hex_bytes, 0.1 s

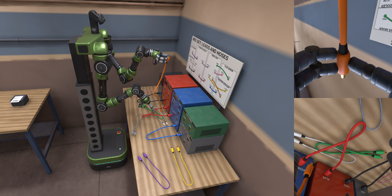R 36 879 1126, 15 95 27, -88 0 48, 126, tips 0 -75 146, 12 74 146, -12 74 147. L 174 405 1096, 71 8 -70, 70 0 71, 11, tips 0 14 129, 12 -16 131, -12 -13 130. Base. Camera 1061, 2 56 83, 100 -4 0

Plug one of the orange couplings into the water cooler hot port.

80080080080080080000F800800800800800800800800800800800800800800800FFF8008008008007EE80A800800800800800800
